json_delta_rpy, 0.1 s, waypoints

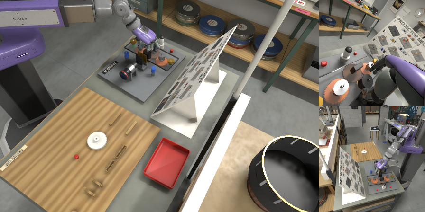R 368 593 93, 0 0 -100, 75 66 0, 49, tips 15 15 122, 24 79 123, 6 80 123, -8 31 79, -18 33 71. Base. Camera 1033 111 842, -42 37 -83, 59 80 6

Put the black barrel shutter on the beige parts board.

{"arm": {"position": {"x": -0.7, "y": 0.4, "z": -13.9}, "rotation": {"roll": 0.1, "pitch": -0.1, "yaw": 0.9}, "grip": 0.40, "thumb": {"thumb_x": 0.0, "thumb_y": 4.7, "thumb_z": 0.0}, "index": {"index_x": 0.0, "index_y": -7.7, "index_z": 0.0}, "middle": {"middle_x": 0.0, "middle_y": -9.1, "middle_z": 0.0}, "ring": {"ring_x": -0.1, "ring_y": -0.1, "ring_z": -0.2}, "little": {"little_x": -0.2, "little_y": 0.5, "little_z": 1.3}}, "base": {"forward": 0.2, "left": 0.0, "turn_left": -0.1}}
